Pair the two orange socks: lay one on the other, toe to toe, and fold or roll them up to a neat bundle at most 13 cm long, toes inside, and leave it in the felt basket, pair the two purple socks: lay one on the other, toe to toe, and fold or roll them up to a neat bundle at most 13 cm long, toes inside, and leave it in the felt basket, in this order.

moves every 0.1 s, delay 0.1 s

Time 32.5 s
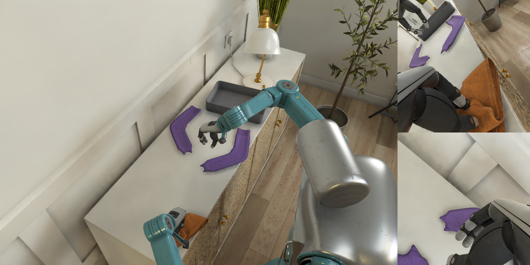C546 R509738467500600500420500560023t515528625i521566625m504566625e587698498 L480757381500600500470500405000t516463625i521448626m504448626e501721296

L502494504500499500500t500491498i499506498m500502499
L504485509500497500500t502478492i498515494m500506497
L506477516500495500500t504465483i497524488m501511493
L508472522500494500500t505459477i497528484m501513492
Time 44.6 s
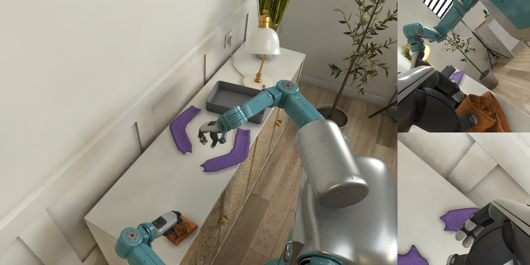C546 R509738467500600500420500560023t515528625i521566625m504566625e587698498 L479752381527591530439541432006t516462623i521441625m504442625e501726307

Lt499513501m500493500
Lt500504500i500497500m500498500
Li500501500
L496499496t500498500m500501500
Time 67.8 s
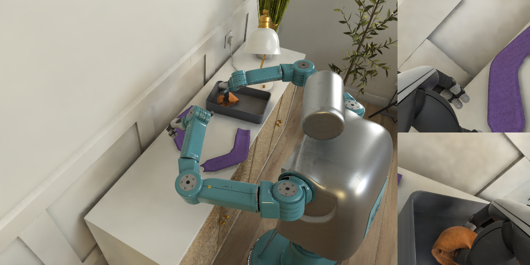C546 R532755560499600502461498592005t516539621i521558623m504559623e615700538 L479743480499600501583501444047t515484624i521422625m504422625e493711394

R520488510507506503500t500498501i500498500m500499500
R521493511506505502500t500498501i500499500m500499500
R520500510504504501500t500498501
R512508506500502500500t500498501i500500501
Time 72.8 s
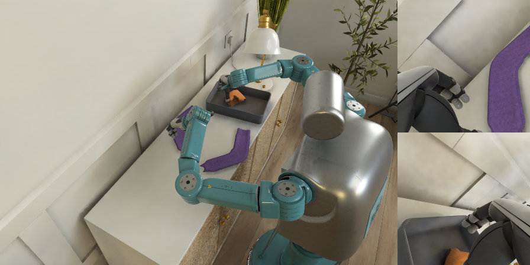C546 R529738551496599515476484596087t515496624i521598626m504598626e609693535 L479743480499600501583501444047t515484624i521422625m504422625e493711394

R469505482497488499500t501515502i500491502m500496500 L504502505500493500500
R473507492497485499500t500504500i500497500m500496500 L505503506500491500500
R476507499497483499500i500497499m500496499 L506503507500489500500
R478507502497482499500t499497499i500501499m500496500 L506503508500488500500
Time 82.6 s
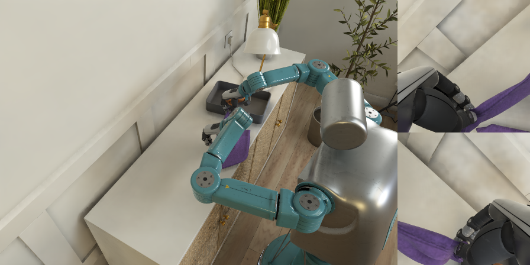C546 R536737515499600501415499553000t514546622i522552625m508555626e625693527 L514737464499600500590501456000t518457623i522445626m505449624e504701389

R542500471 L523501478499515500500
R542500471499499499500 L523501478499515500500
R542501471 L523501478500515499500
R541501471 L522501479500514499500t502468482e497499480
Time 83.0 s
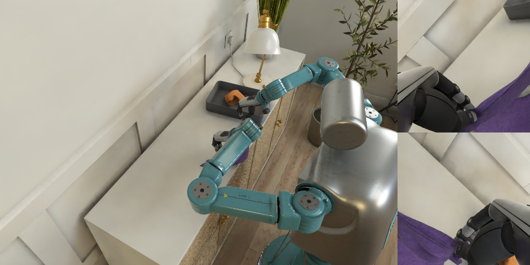C546 R553737503499600500415499552000t514546622i522552625m508555626e635693531 L524737454499600500578501437000t518457623i522444626m505450624e502703381

R538504474499499497500 L518504481498514499500
R522513486497500494500 L506513491495511496500
R504523499494501490500 L493524503492507492500
R488528510493501488500 L483528513491503491500
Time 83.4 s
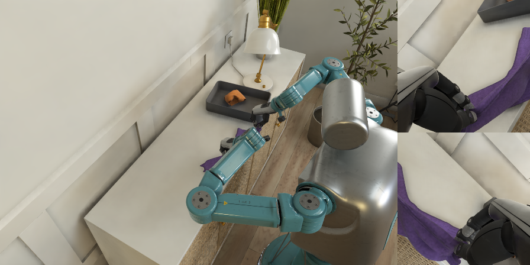C546 R566739494502600499414502552000t514546622i522552625m508555626e641693532 L530739448501600497566497425000t518457623i522444626m505450624e501704373

R480528515493501488500 L479527517491500492500i497527486
R478525516494501490500 L479525517491499492500
R479523516495500491500 L480523516492498493500
R483519514496500493500 L482519513494498494500
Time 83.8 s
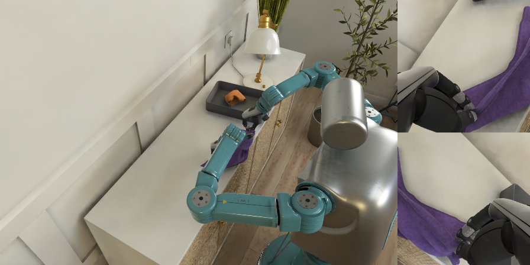C546 R559752500520597488418523552000t514546622i522553625m508555626e634698531 L522752454515597482563476426000t518457623i522444626m505450624e502709377

R487514511497501495500t505529484 L486515511496499496500i497526487
R492508506t504518491i498487493m497492495 L492508506498500498500t500480490i498517492m499501498
Rt502495500i499505499m496506498 Lt498503499i499498498m499488501
R500500500500500500500t501478502i499518500m496516499 Lt497519502i499485500m499482502
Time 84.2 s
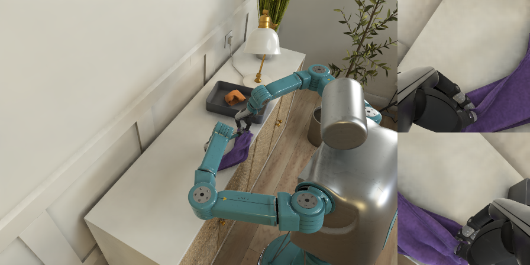C546 R554757504526595484420531551000t514546622i522553625m507555626e629700529 L517757458521595476562469428000t518457623i522444626m505449623e503711381

Rt502474503i499519500m498516499 Lt496523502i498483500m499482502
Rt501477502i499516500m499513500 Lt498521502i499484500m500487501
Rt500490500i500506500m500505500 Lt499509500i500494500m500494500
Rt500498500 L500500500t500502500i500499500
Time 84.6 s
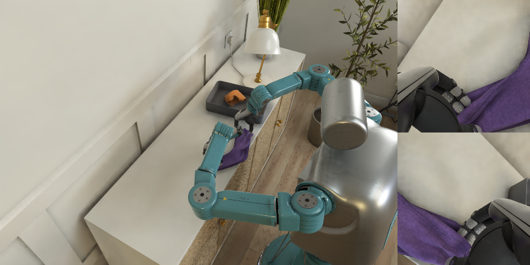C546 R554757504526595483420531551036t515521624i521573625m504572625e629700529 L517757458521595477563469428035t515478624i521427625m504429625e503711381

R499500501501500501500i500499501 L499501501501500501500
R493502505503500506500 L493502505505499505500i500501500
R487503510506500510500t500503500i500499500m500498500 L487503510509499508500t500496500i500503500m500503500
R483502513507501511500t500501500m500500501e501500501 L483502513509499508500i500502500m500501500
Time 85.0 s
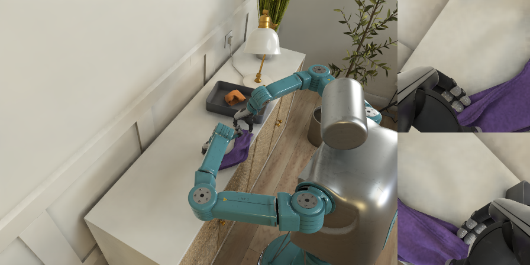C546 R553757505523596485419527552037t515521624i521573626m504573625e629701529 L516757459518596480564473428036t515479624i521427625m504428625e503711380

R481500515506501509500t500509499i500494499m500498500 L481500514507499507500t501486497i500508498m500504499
R481493515504501507500t500501500i500498500 L481493514506499506500t500497500i500504500m500504500
R485485512504500507500t500503500i500496500m500495500 L485485512506500506500t501494499i500504499m500503499
R495477505505500508500t500501500i500497500m500495500 L494477504506501506500t501484495i500511497m500507498
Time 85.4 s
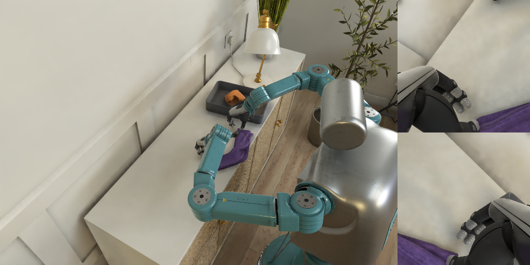C546 R545757511510599493417512554029t516526624i521569625m504571625e628701529 L508757465508599491567488427022t516470623i521434624m504431625e503712380

R505474499505501507500t500504500i500498500m500499500 L503474497507503506500t500502500i500499500m500499500
R510479499503502505500t501519495i500489497m500495498 L506480494505509504500t500501501i500500501m500500501
R511488503501503502500t500499500i500501500m500499500 L504490494503515502500t499513503i500492502m500496501
R510494506500504501500t501509497i500493498m500494499 L502496496501518501500i500496501m500498501
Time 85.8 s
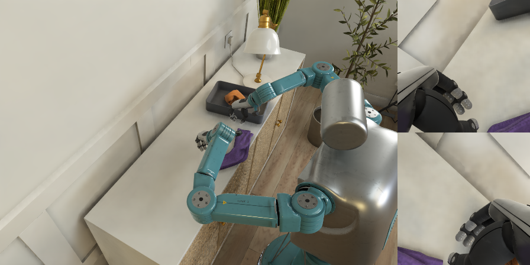C546 R546747512500600500417500556014t516535622i521562624m504566624e632697530 L507747465500600500560500420019t516468623i521435625m504433625e502710377

R509496506500504500500t499491503i500505502m500501501 L501499496500519500500t500507501i500496501m500497501
R509497507500504500500 L501500496500519500500m500498500
R509497507500504500500t499493502 L500500497501519500500t500503500i500497500m500498500
R508497507500504500500 L500500497501519500500t500502500
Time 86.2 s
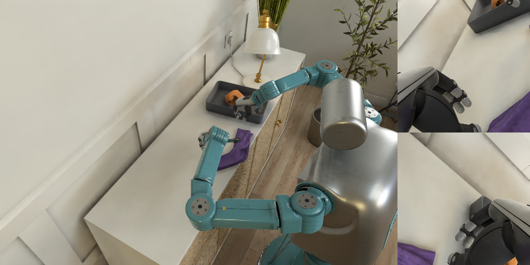C546 R550745515500600500421500561021t515529624i521565625m504565625e636697531 L508747464499600501536501407030t515475624i521431626m504431625e501710371

R508497507500504499500 L500500497500519499500t500502500i500498500m500498500
R509497507500504499500 L501500497500519499500e500496493
R509497507500504500500 L501499497500519500500t500502500i500498500m500498500
R509497507500504500500 L501499496501518500500t500502500m500498500
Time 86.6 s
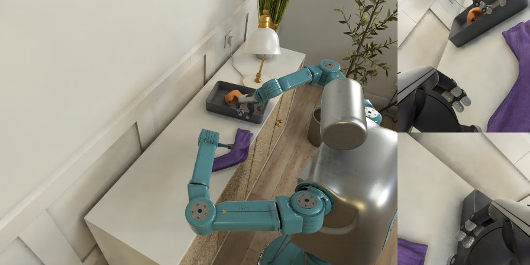C546 R553744518500600500424500565023t515528624i521566626m504566625e639696532 L508747463500600501509501400034t515477624i521429626m504429625e501709367

R508498507500504500500 L500500496501518500500t500503500i500498500m500498500
R508497507500504500500 L500500496500519500500i500498500
R509497507500505500500 L501499497500519500500t500503500i500497500m500498500
R509497507500505500500 L501500497500519500500i500498500
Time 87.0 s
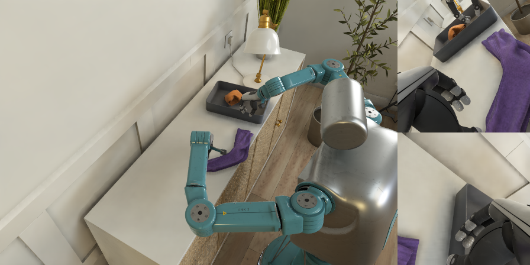C546 R557743521500600500429500570023t515528624i521566626m504566625e643695532 L508746461500600502482502402038t515480624i521427625m504427625e501710366

R508497507500504500500 L500501497500519500500t500502500i500498500m500497500
R508497507500504500500 L500500497500519500500m500498500
R509497507500504500500 L501499497500519500500t500502500i500498500m500498500
R509497507500504499500 L501499497500519500500
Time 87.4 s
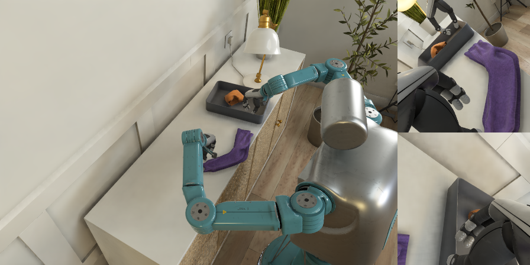C546 R560741524499600500433500574023t515528624i521566626m504566625e646695532 L508746460501600502455503411043t515482624i521424625m504424625e501711368

R509497507500504499500 L500500496501519500500t500503500i500498500m500498500
R508497507500504500500 L500500497500519500500i500498500
R508497507500504500500 L500500497500518500500t500502500i500498500m500498500
R509498507500504500500 L501499497500518499500t500502500i500498500m500498500
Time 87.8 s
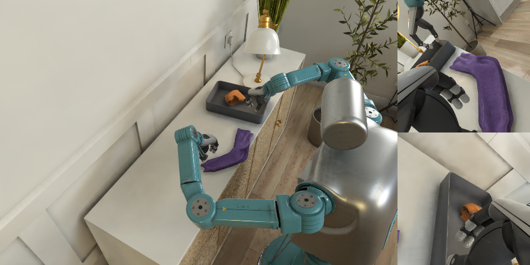C546 R564740527500600500438500578023t515528624i521566626m504566625e649695533 L509746458502600503432503426047t515485624i521422625m504422625e502712373

R509498507500504500500 L501500496500519499500t500502500i500498500m500498500
R508497507500504500500 L501500497500519500500i500498500m500498500e501495515
R508497507500504500500 L500500497500518500500t501502500i500498500m500498500
R508497506500504500500 L500499497500517500500
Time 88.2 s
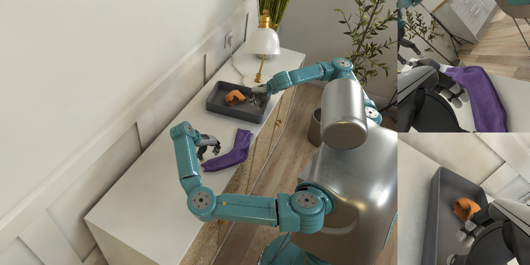C546 R568739530500600500443500582023t515528624i521566626m504566625e652694533 L509746457504600502415504447052t515486624i521420625m504420625e502711378

R507497505500503500500 L500499498500515500500
R504498504500502500500 L500500499500509500500t500501500
hold
R500500500
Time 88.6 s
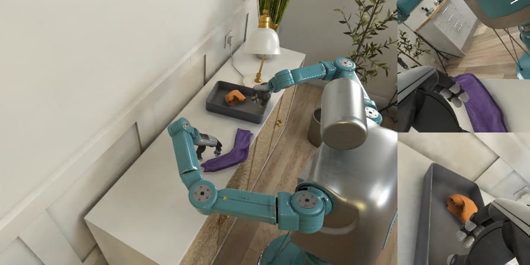C546 R570738532500600500446500584023t515528624i521566626m504566625e654694533 L509746456504600502407505463054t515488624i521419625m504419625e503710384

hold
hold
L500511500
L500523500
L501530500
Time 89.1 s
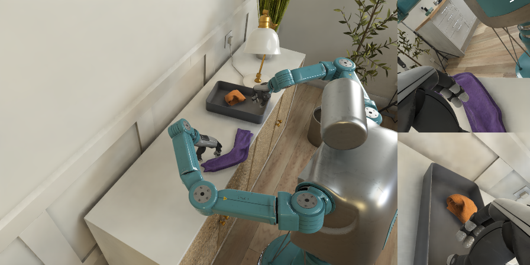C546 R570738531500600500446500584023t515528624i521566626m504566625e654694533 L509749456504600502407505463054t515488624i521419625m504419625e504711384

L501530501
L500526500
L500519500t500497500i500503500m500503500
L503510501t500495500i500505500m500505500
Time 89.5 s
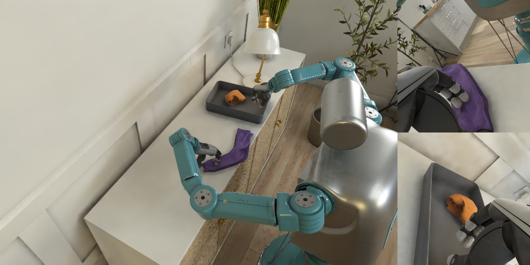C546 R570738532500600500446500584023t515528624i521566626m504566625e654694533 L509760456505600502407505463054t515488624i521419625m504419625e505717383

L506503503t500492500i500508500m500508500
L508503503t500488500i500511500m500511500
L508503503t500490499i500506499m500503500e499498501
L508503503t502475494i499515496m500507498
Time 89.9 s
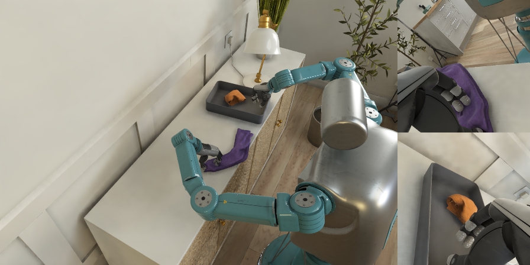C546 R570738531500600500446500584023t515528624i521566626m504566625e654694533 L512761457505600502407505463035t515479624i521429625m504429625e505718384

L507502503t504464486i499523492m500511496
L505502502t503468487i499521493m500511497
Lt502480491i500515495m500509498
Lt502482492i500516495m500507499
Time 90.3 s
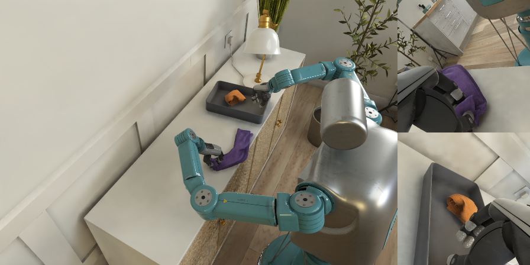C546 R570738531500600500446500584023t515528624i521566626m504566625e654694533 L514762458504600502407505463001t517456619i520441622m504440621e505718384

Lt502481491i500517494m500506499
Lt503480490i499519493m500506499
Lt503478489i498520492m501507499
Lt503477488
Lt503476488i499521491m501507498
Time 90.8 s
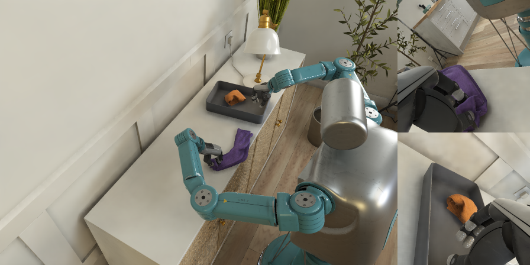C546 R570738531500600500446500584023t515528624i521566626m504566625e654694533 L514762458505600502407505463000t516456620i521442624m504444622e505718384

Li502522490m500507497
Lt505475487m500508497
Lt503474487i499523490
Lt503474486
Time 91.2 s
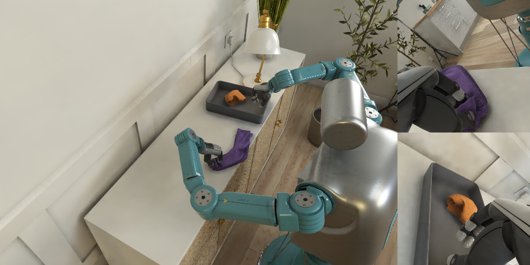C546 R570738532500600500446500584023t515528624i521566626m504566625e654694533 L514761458505600502407505463000t517456621i523443624m504446623e505718384

Lm500508497
Lt504473486i499524489
L500499501499499501500t504473485
L505490505499497502500i500525488m501509496
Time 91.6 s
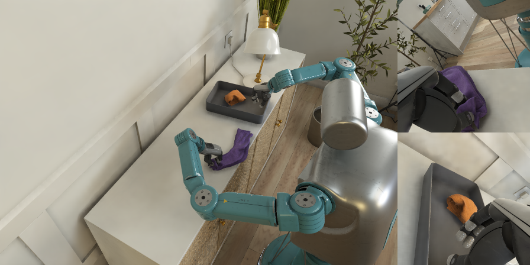C546 R570738531500600500446500584023t515528624i521566626m504566625e654694533 L514761458505600502407505463000t515456621i520443625m503447623e505718384

L511479510498494504500t504472485
L517468515497490506500i498525488
L521466519496487507500
L525471523496486507500t504471484i499526488
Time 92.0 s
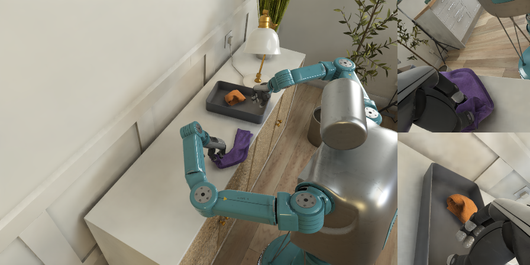C546 R570738531500600500446500584023t515528624i521566626m504566625e654694533 L518754462499600499411499455000t516456622i520443625m503447623e505714385

L528478525495484507500m502509496
L529486526494483508500
L528494526494483508500t504470483i498526487e510482528
L528504526493484507500m501509495e513485530
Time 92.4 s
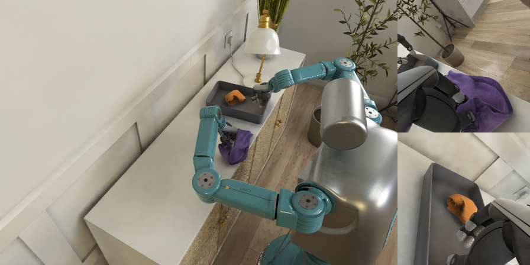C546 R570738531500600500446500584023t515528624i521566626m504566625e654694533 L529744471489599490424485437000t516456622i521443626m504448624e507706394

L527511525493484506500i498526487
L523518522494486505500m500510495
L519521519495488504500
L515521514496491503500
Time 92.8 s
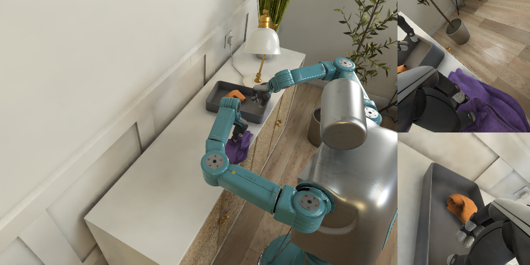C546 R570738532500600500446500584023t515528624i521566626m504566625e654694533 L540748481483596477442471424000t516456622i522444626m505448624e513702407

L511517510497493503500t504471484i498525488m501508495
L506510505t502485492i499514493m501500498
Lt500507501i500496499m501488501
Lt499519502i500487499m501484501
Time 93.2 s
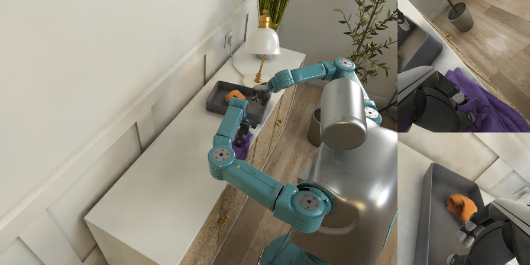C546 R570738532500600500446500584023t515528624i521566626m504566625e654694533 L545754485482594470451465420000t516456622i521444626m503448624e518704414

Lt499522503i499485500m501483502
hold
Lt500507501i500496501m500496501
Lt500501500
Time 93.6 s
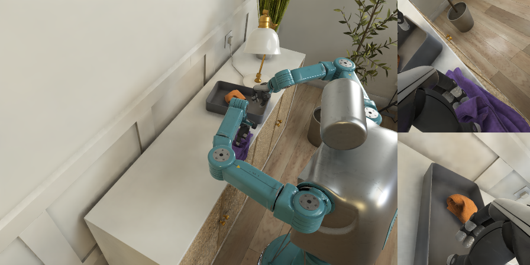C546 R570738531500600500446500584023t515528624i521566626m504566625e654694533 L545755485482594471451466420031t515476624i521430625m504430625e518704413

L499498500501500499500
L499491500503500498500
L498484497505500497500
L495482490507500496500
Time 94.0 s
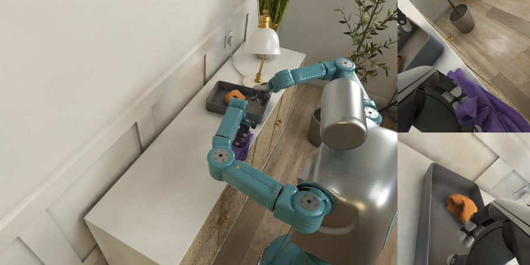C546 R570738532500600500446500584023t515528624i521566626m504566625e654694533 L545754485483594472451467419033t515477624i521430626m504429626e517704413

L493485483508500495500
L492490482507500495500
L494495486505500496500
L497498493503500498500
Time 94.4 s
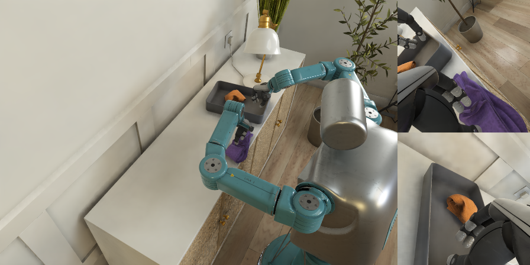C546 R570738531500600500446500584023t515528624i521566626m504566625e654694533 L543747481488598482449478417032t515477624i521430626m504429626e510704403

hold
hold
hold
hold
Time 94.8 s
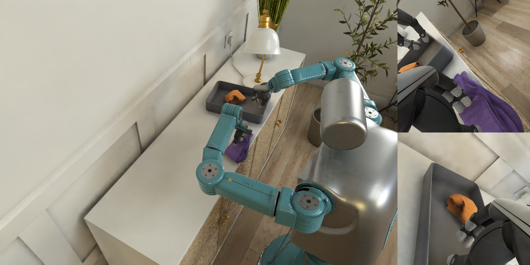C546 R570738532500600500446500584023t515528624i521566626m504566625e654694533 L542746478491599486449483416032t515477624i521430626m504429626e509705399

hold
hold
L499500499
L496500493504497498500e493502484
L493501485509494495500t500501500i500499500m500499500e487507468
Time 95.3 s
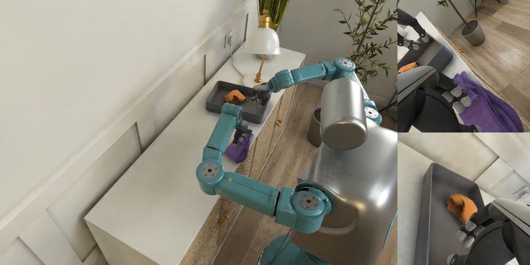C546 R570738532500600500446500584023t515528624i521566626m504566625e654694533 L542747478491599485449483416032t515477624i521430626m504429626e509705399

L491503480512493493500
L491506480512493494500t500502500i500498500m500498500
L493515485509494495500t500507500i500493500m500493500
L496524490506496497500t500502500i500498500m500498500
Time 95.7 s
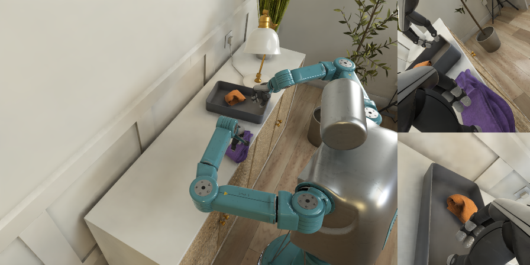C546 R570738531500600500446500584023t515528624i521566626m504566625e654694533 L539747473499600498455498411034t515477624i521429626m504429626e503710384

L498526495t500506500i500494500m500494500
L499524498t500508500i500493500m500493500
L500520500500500500500
L500515500
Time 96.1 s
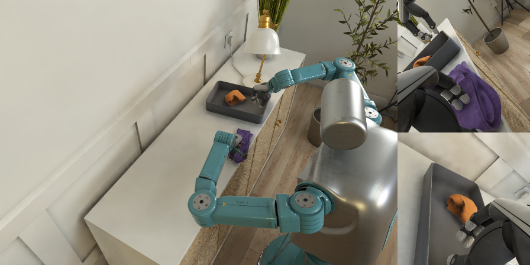C546 R570738531500600500446500584023t515528624i521566626m504566625e654694533 L538758469502600505460506409047t515484624i521422626m504422626e503716377

L500508500
Li500498500m500498500
L500504500m500498500
Lt500496500i500502500m500503500
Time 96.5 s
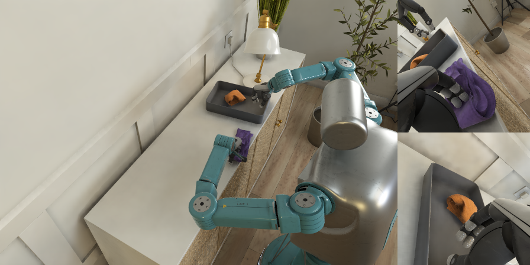C546 R570738531500600500446500584023t515528624i521566626m504566625e654694533 L538761469503600506460507409056t515489624i521418626m504418625e504718377

Lt500490500i500509500m500509500
Lt500488500i500512500m500512500
Lt500489500i500512500m500512500
Lt500490500i500513500m500512500
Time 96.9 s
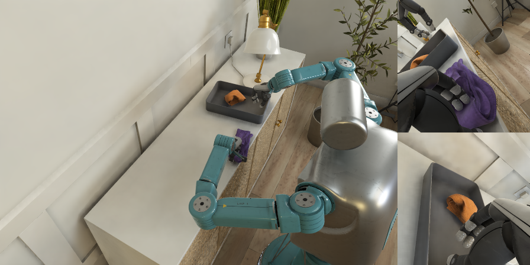C546 R570738532500600500446500584023t515528624i521566626m504566625e654694533 L538761470503600507460507409039t515480625i521426626m504426625e504719377

Lt500490500i500507500m500507500
Lt500497500i500507500m500505500
Lt500496500i500508499m500505500
Lt500496500m500505500
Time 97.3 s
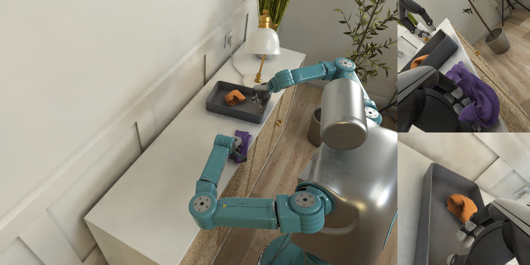C546 R570738531500600500446500584023t515528624i521566626m504566625e654694533 L538760470503600507460507409023t515472625i521433626m504434625e504718377

Li500503499m500505500
Lt500494500m500505500
Lt500494500m500505500
Lt500494500m500506500
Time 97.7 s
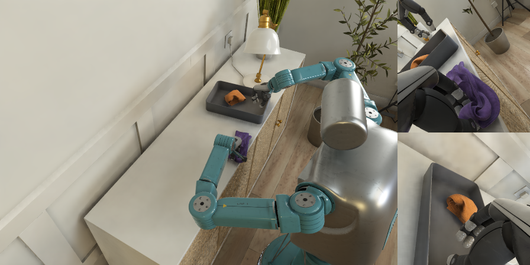C546 R570738531500600500446500584023t515528624i521566626m504566625e654694533 L538760470503600507460507409014t515467625i521437625m504439626e504718377

Lt500493499m500500499
Lt500493499
Lt499493499
Lt499494499
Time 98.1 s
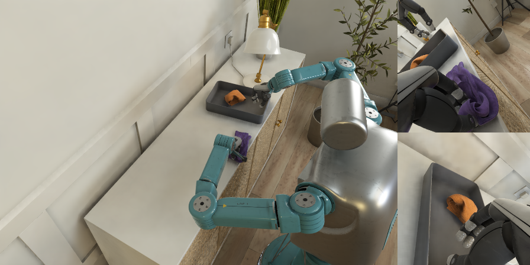C546 R570738531500600500446500584023t515528624i521566626m504566625e654694533 L538761470503600507460507409010t516462625i521436625m504439625e504718377

L500502500t499493499i499500500m500499500
L502493504497500501500t500489496i500506498m500503499
L504482510495500502500t502475489i499515495m500508497
L507471518492500503500t505465480i499523490m501513494
